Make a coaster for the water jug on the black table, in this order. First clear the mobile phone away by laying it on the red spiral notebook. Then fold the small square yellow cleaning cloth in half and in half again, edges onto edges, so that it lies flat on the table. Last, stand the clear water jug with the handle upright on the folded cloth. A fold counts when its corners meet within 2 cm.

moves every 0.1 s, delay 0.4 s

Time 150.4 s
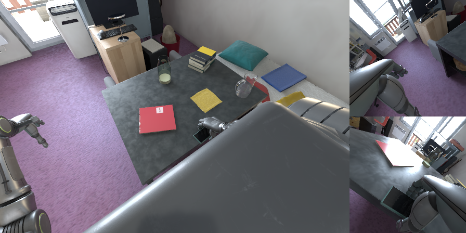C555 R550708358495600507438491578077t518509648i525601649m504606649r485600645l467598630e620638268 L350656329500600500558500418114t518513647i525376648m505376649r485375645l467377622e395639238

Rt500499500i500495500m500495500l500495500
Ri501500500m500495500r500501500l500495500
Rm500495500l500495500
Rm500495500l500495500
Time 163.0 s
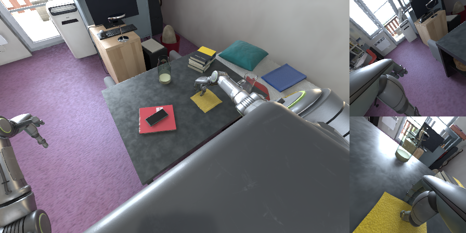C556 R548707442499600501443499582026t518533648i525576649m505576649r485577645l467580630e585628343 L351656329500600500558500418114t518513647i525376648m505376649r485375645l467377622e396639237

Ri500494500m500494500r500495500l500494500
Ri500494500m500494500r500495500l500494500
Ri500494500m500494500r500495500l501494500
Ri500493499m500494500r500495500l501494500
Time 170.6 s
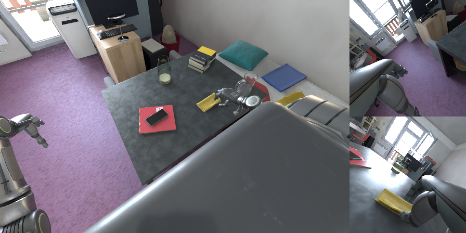C556 R575693408476591533447459574032t518531648i525580649m505581649r485581645l467583630e632621300 L350656329500600500558500418114t518513647i525376648m505376649r485375645l467377622e395639237

R500495503497510500500
R500495503497510500500
R500496503497510501500
R499496503497511501500
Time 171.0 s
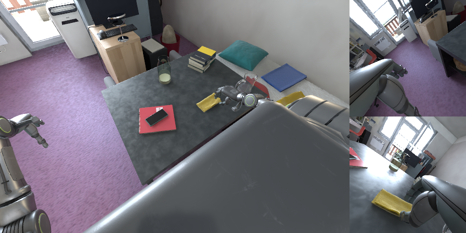C556 R575690409479593530451464580032t518531648i525580649m505581649r485581645l467583630e633618302 L350656329500600500558500418114t518513647i525376648m505376649r485375645l467377622e395639237

R499497505496514501500
R499497508495518501500
R499496511494522501500
R499496514492526501500
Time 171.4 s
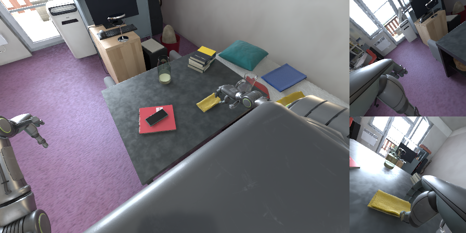C556 R576690411482594528461467586032t518531648i525580649m505581649r485581645l467583630e633619302 L350656329500600500558500418114t518513647i525376648m505376649r485375645l467377622e395639237

R500496516491530501500
R500497518491532501500
R500497518490534501500
R499498518490534501500
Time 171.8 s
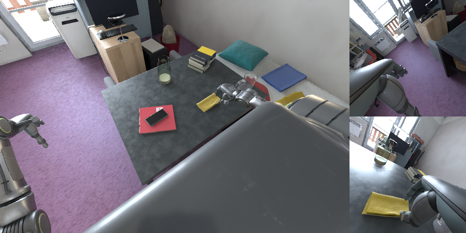C556 R576689413486596525479472594032t518531648i525580649m505581649r485581645l467583630e631621304 L350656329500600500558500418114t518513647i525376648m505376649r485375645l467377622e395639237

R499497519489534501500
R499498519489533500500
R499498519489533500500
R499498518489533501500
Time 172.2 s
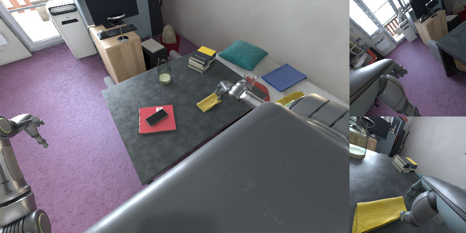C556 R576689419492598518514483598032t518531648i525580649m505581649r485581645l467583630e624625310 L350656329500600500558500418114t518513647i525376648m505376649r485375645l467377622e395639237

R499498518489533501500
R499498518489533501500
R499498517489530501500
R499498511492522500500
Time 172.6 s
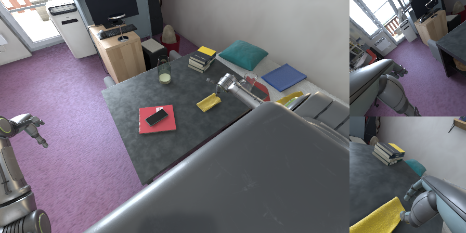C556 R576689425496599509549494587032t518531648i525580649m505581649r485581645l467583630e612629321 L350656329500600500558500418114t518513647i525376648m505376649r485375645l467377622e395639237

hold
hold
hold
R500499498500500500500
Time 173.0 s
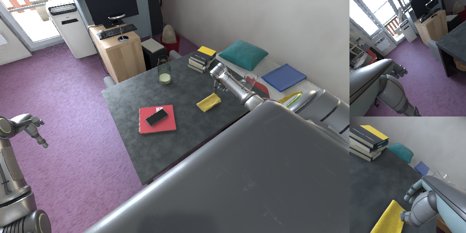C556 R577689431495600499576504565032t518531648i525580649m505581649r485581645l467583630e598628334 L350656329500600500558500418114t518513647i525376648m505376649r485375645l467377622e395639237

hold
R498499498
R494498495
R487498489501500499500
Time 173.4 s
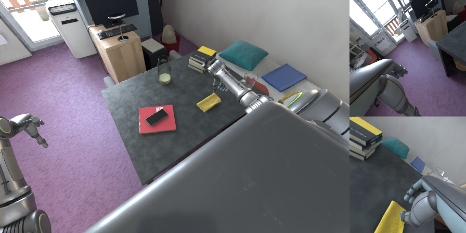C556 R577689432496600497581506559032t518531648i525580649m505581649r485581645l467583630e594628338 L351656329500600500558500418114t518513647i525376648m505376649r485375645l467377622e395639237

R477498481502500497500
R468499474503500496500
R459499468504500495500
R454499465504500494500
